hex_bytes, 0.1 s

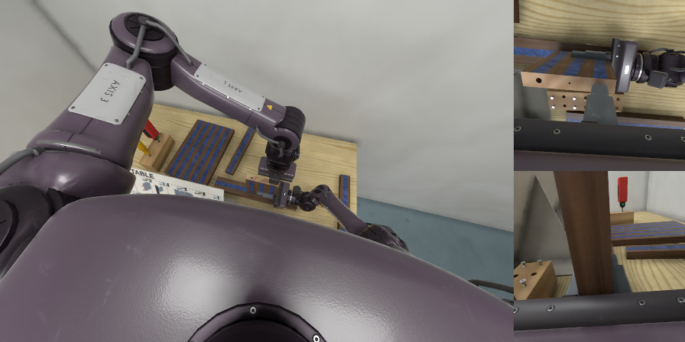R 15 715 250, -97 0 26, 26 0 97, 22. L 63 578 237, 0 100 1, 97 0 -25, 0. Base. Camera 791, 0 90 43, 100 0 0

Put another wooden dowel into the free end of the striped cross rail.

800800800800800800FFF800800800800800800FFF800800800
